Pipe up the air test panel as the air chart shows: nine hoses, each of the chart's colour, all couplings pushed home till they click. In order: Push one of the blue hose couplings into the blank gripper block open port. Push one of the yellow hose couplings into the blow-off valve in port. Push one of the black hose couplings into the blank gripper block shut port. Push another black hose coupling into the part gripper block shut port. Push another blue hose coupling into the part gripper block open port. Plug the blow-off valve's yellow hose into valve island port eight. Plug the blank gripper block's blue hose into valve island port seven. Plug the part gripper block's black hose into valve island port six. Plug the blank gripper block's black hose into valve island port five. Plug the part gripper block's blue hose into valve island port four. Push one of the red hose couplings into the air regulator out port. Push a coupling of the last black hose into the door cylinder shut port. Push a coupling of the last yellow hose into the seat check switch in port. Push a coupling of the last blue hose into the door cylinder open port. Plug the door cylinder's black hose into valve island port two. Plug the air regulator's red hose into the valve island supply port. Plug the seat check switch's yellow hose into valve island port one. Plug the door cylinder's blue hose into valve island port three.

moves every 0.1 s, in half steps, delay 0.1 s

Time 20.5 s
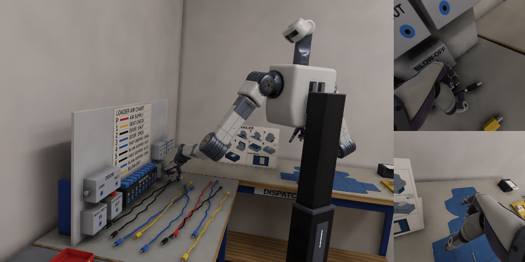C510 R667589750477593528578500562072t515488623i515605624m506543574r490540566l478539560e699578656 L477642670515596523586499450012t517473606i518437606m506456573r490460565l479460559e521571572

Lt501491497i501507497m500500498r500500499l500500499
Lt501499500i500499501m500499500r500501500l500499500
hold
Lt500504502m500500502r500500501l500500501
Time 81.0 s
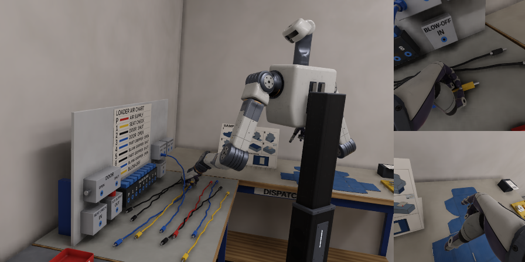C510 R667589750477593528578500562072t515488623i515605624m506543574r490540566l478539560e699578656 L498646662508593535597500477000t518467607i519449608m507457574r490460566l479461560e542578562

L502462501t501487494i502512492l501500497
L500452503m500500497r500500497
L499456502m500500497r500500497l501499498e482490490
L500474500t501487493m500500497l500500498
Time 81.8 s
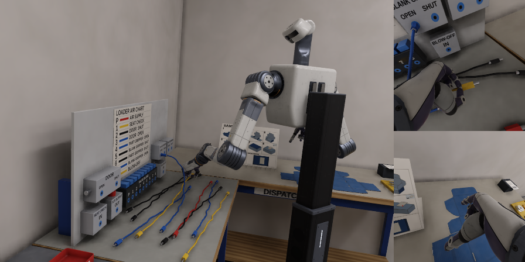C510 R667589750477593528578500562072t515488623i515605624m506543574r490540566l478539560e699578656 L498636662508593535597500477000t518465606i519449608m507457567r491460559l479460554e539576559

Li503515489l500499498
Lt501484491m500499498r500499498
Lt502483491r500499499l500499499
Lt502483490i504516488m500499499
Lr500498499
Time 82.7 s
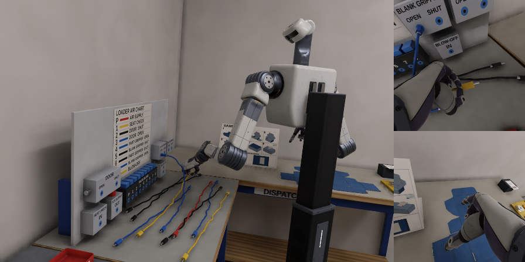C510 R667589750477593528578500562072t515488623i515605624m506543574r490540566l478539560e699578656 L497631663506593536599499485000t518464606i519449608m507455563r490457556l478458551e540577560

L485482526501430490500t503478486i505520483e553542597
L486492528502424489500t504476483i506522480e551536612
L483494528502422489500t503476483i505522480e527522609
L482494524504422490500e493508598
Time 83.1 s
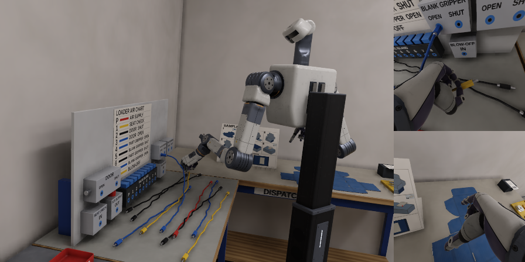C510 R668589750477593528578500562072t515488623i515605624m506543574r490540566l478539560e699578656 L494628667496593537594491532000t518463605i520450607m507455563r490457556l478458551e549584577

L477492517505424491500e463494582
L472490507508424491500t503478485i505521482e450488565
L464488495511424491500t503477485e461486559
L462486485512424492500t504476483i506522480e484492558
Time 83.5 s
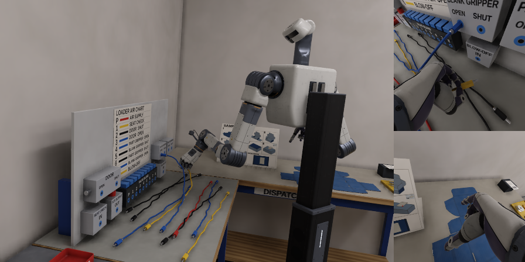C510 R667589750477593528578500562072t515488623i515605624m506543574r490540566l478539560e699578656 L489626670482592536565483574000t518462605i520450607m507455563r490457556l478458551e545584593

L457502486514428493500t503477485i505521482e498492560
L445532489512432495500t503480487i505520484e494490564
L446554495510450498500t503482489i504518486m500499499
L460556500504474498500
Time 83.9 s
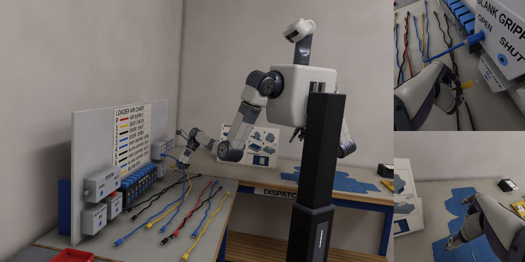C510 R668589750477593528578500562072t515488623i515605624m506543574r490540566l478539560e699578656 L478629668469589532521473594000t517462606i519450608m507455563r490457556l478458551e543582605

L477540501t503479486i505520483
L492518501t503481488i504518485
Lt504479486i505520483
Lt503482490i504517487r499499499l500500499
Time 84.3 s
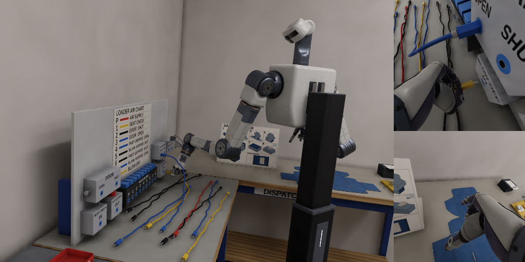C510 R668589750477593528578500562072t515488623i515605624m506543574r490540566l478539560e699578656 L474635668468589531515472595000t517462606i520450607m507454562r490457556l478458551e541581610

Lt502487493i503513491m500500499l500499499
Lt502488494i503512492
Lm500500501
Ll500501500
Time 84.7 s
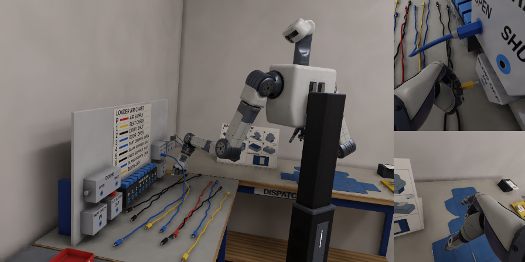C510 R667589750477593528578500562072t515488623i515605624m506543574r490540566l478539560e699578656 L474635668468589531516472595000t517463606i519450608m507454561r490456555l478457550e541581610

hold
Lr500500501
Ll501500501
hold
hold
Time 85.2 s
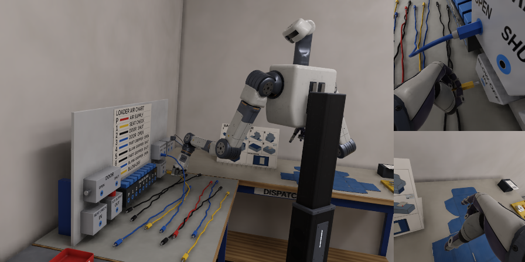C510 R668589750477593528578500562072t515488623i515605624m506543574r490540566l478539560e699578656 L474635668468589531516472595000t517463606i519450608m507454563r490456556l478458551e541581610

hold
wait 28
L497506503
L492508506
L489506506
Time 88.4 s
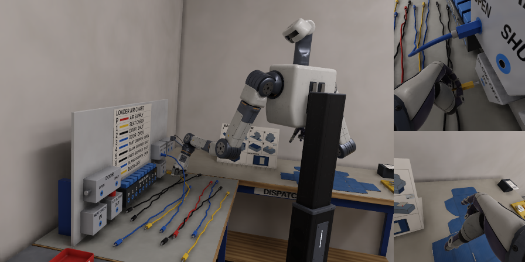C510 R668589750477593528578500562072t515488623i515605624m506543574r490540566l478539560e699578656 L474636668468589531516472595000t517463606i519450608m507454563r490456556l478458551e541580610

L489502504
L490500502
L492498503
L492494503
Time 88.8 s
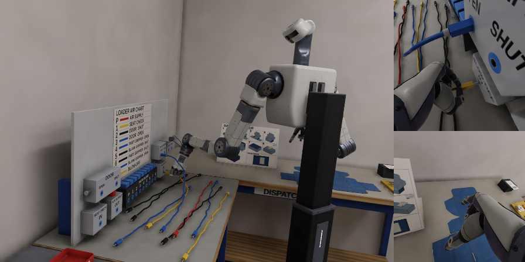C510 R668589750477593528578500562072t515488623i515605624m506543574r490540566l478539560e699578656 L472637669468589531516472595000t517463606i519450608m507454563r490456556l478458551e539580612

L489492506t502485491i503514489
Lt503483490i504517487
Lt503480488i504518485
L487498502t504478486i505520483
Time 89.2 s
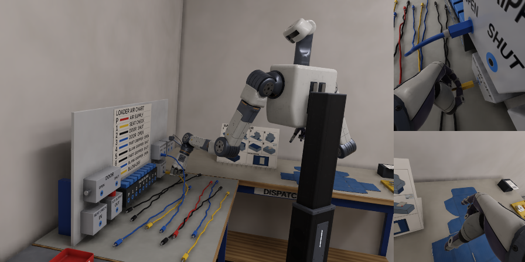C510 R668589750477593528578501562072t515488623i515605624m506543574r490540566l478539560e699578656 L472636669468589531516472595000t517463606i519450608m507454563r490456556l478458551e539579613

Lt504477484i506522481
Lt504476483i506523480
hold
hold
hold
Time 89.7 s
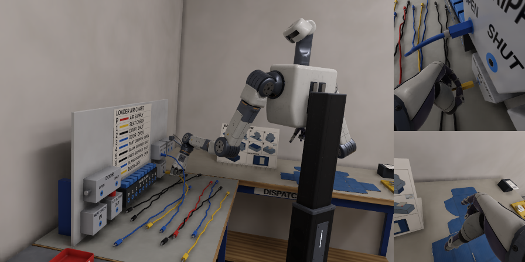C510 R668589750477593528578501562072t515488623i515605624m506543574r490540566l478539560e699578656 L472636669468589531516472595000t517462606i519450608m507454563r490456556l478458551e539579613

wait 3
L496502499
L504504495
L507506495t504477484
L510506495500500500500
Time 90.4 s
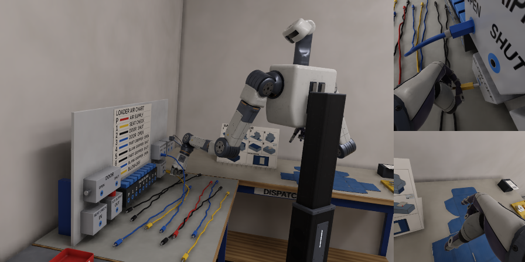C510 R667589750477593528578500562072t515488623i515605624m506543574r490540566l478539560e699578656 L472636669468589531516472595000t518460604i520453606m507454563r490456556l478458551e540580612

hold
hold
hold
hold
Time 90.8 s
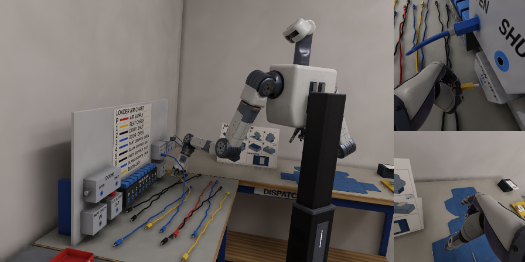C510 R668589750477593528578500562072t515488623i515605624m506543574r490540566l478539560e699578656 L473637669467589532516472595000t517460605i520452607m507454563r490456556l478458551e541580611

hold
hold
hold
hold
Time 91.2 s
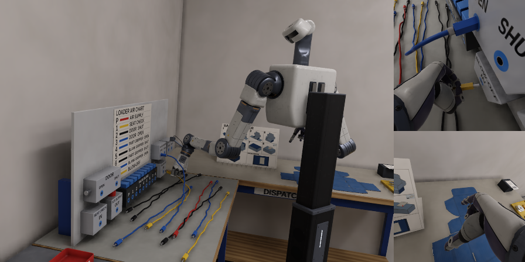C510 R667589750477593528578500562072t515488623i515605624m506543574r490540566l478539560e699578656 L473637669467589532516472595000t517460605i520452607m507454563r490456556l478458551e541580611

hold
hold
hold
hold
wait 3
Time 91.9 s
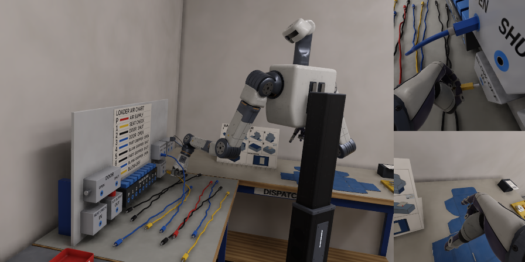C510 R668589750477593528578500562072t515488623i515605624m506543574r490540566l478539560e699578656 L473637669467589532516472595000t517460605i520452607m507454563r490456556l478458551e541580611

hold
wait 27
L500502497500496500500
L500504497500492500500
L497504497500490500500
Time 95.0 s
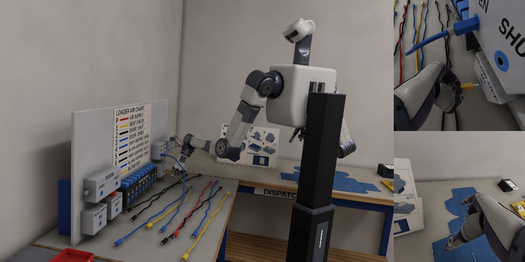C510 R668589750477593528578500562072t515488623i515605624m506543574r490540566l478539560e699578656 L473637668467589531515472595000t517460605i520452607m507454563r490456556l478458551e541580611

L497504497500492500500
hold
L500500500500498500500
hold
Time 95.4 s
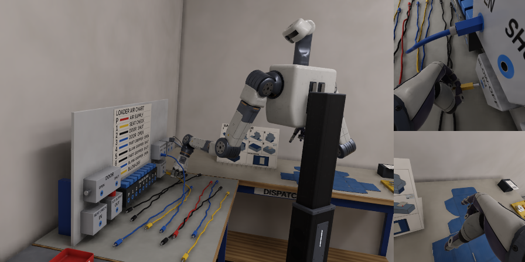C510 R668589750477593528578500562072t515488623i515605624m506543574r490540566l478539560e699578656 L473638668466589529510472596000t517460605i520452607m507454563r490456556l478458551e541580612

hold
hold
hold
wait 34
L497506500
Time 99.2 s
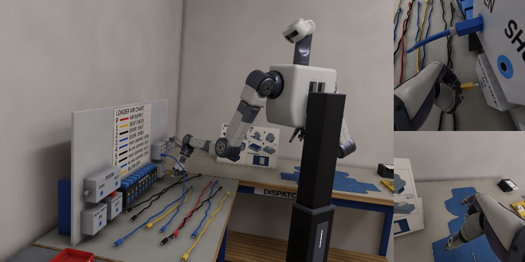C510 R668589750477593528578500562072t515488623i515605624m506543574r490540566l478539560e699578656 L473638668465589529510472596000t517460605i520452607m507454563r490456556l478458551e541580613

L496508502
L492506503
L492500503
L490500502
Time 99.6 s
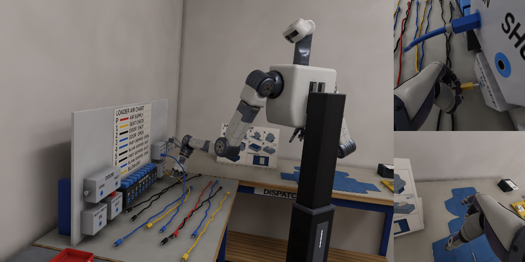C510 R668589750477593528578500562072t515488623i515605624m506543574r490540566l478539560e699578656 L472639668465589529510472596000t517460605i520452607m507454563r490456556l478458551e540579613

L492498503
L491492508
L488486511
hold
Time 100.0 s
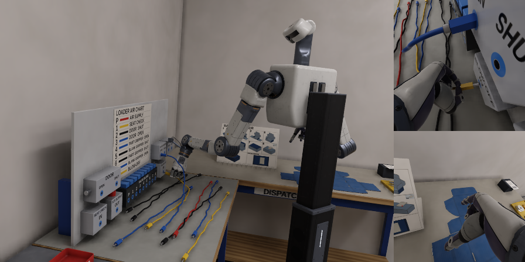C510 R668589750477593528578500562072t515488623i515605624m506543574r490540566l478539560e699578656 L472638669466589529509472596000t517460605i520452607m507454563r490456556l478458551e539579614

Li506521480
hold
hold
hold
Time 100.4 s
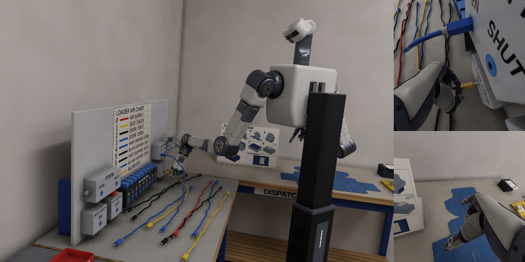C510 R668589750477593528578500562072t515488623i515605624m506543574r490540566l478539560e699578656 L471637669466589529509472596000t517460605i520452607m507454563r490456556l478458551e539578615

hold
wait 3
L489492506
L484486510
L475486510
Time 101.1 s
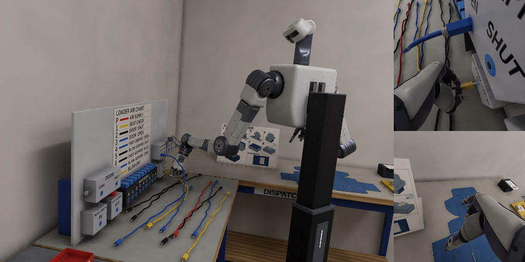C510 R668589750477593528578500562072t515488623i515605624m506543574r490540566l478539560e699578656 L471637670466589529509472596000t517460605i520452607m507454563r490456556l478458551e539578615

L472494507
L468496506
L468496506
L468498506
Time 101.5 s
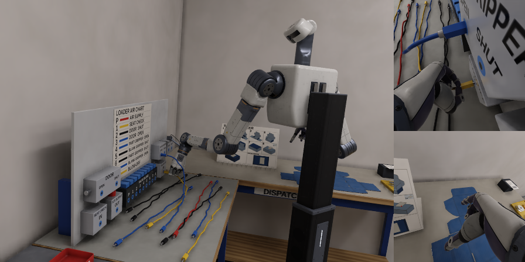C510 R669589750477593528578501562072t515488623i515605624m506543574r490540566l478539560e699578656 L469636671466589529510472596000t517460605i520452607m507454563r490456556l478458551e537577617

L476500506
L487500502
L498500499
L500500500
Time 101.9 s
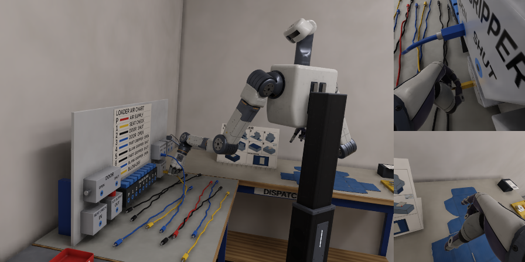C510 R668589750477593528578501562072t515488623i515605624m506543574r490540566l478539560e699578656 L469636671465589529510472596000t517460605i520452607m507454563r490456556l478458551e537577617

L500500500
hold
hold
hold
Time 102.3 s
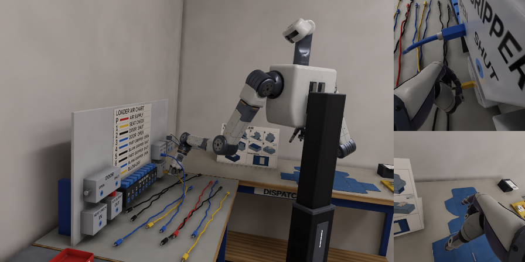C510 R668589750477593528578500562072t515488623i515605624m506543574r490540566l478539560e699578656 L469636670465589529510472596000t517460605i520452607m507454563r490456556l478458551e538578616

L500500500
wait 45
Lt504481487i505517484m500501501r500501501
Lt502494497i501502495m500502504r500500503l501502503
Lt500510501i498484500m500501506r501504506l501501505
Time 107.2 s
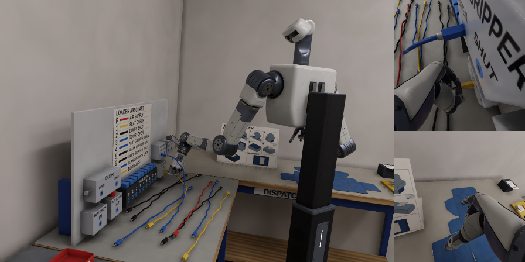C510 R668589750477593528578500562072t515488623i515605624m506543574r490540566l478539560e699578656 L469636670466589529510472596000t517460605i520452607m507455563r490457557l478458551e538578616

Lt500516502i497479501m499501509r500502505l501502505
Lt501518503i497478501l500501503
Lt500513502i498489501m500500505r500500502
Lt500503500i500498500r500500502l500500502
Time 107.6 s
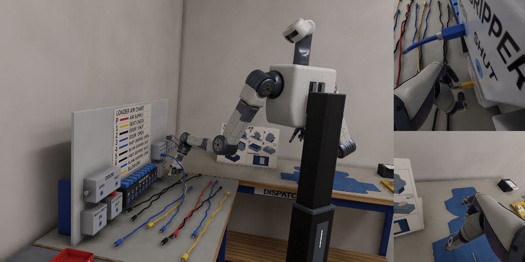C510 R668589750477593528578500562072t515488623i515605624m506543574r490540566l478539560e699578656 L469636670465589529510472596021t517478607i517428607m506457573r490459563l478461557e538578616

Lm500500501r500500502
L500498497i500502500r500500502
L500494494t500499500l500500501
L502486489493500502500t500499500r500501501
L506476484483500501500
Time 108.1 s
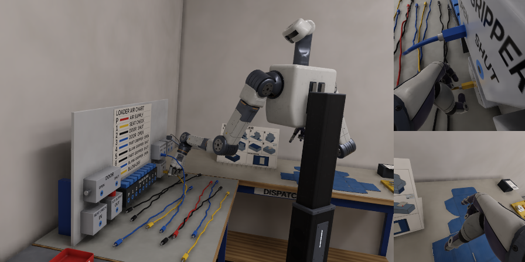C510 R667589750477593528578500562072t515488623i515605624m506543574r490540566l478539560e699578656 L469635670465589529510472596019t517477606i517430607m506457574r490459565l478461559e538578616

L515466483472500502500r500500501l501500501e489494506
L519458485465500504500e489490512
L535450491463508505500
L551444497463520505500
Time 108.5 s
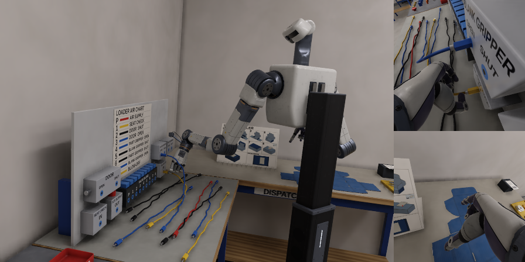C510 R668589750477593528578500562072t515488623i515605624m506543574r490540566l478539560e699578656 L471629666464592514510489599018t517476606i517430608m506457574r490460566l479461560e537577616

L559452509473538503500
L554468524489556501500
L546482533500568497500
L544488538507574495500e497514428
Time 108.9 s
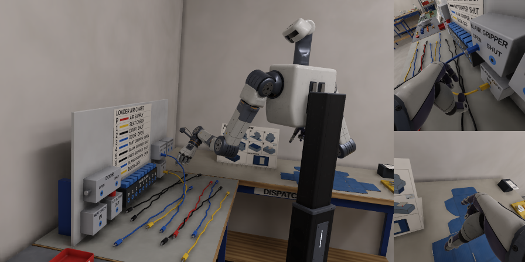C510 R668589750477593528578500562072t515488623i515605624m506543574r490540566l478539560e699578656 L483619668464593509539506592018t517476606i517430608m506457574r490460566l479461560e540580609

L539492540507574495500
L538496542505574494500
L537502543502574494500
L534508543501574496500e471494448
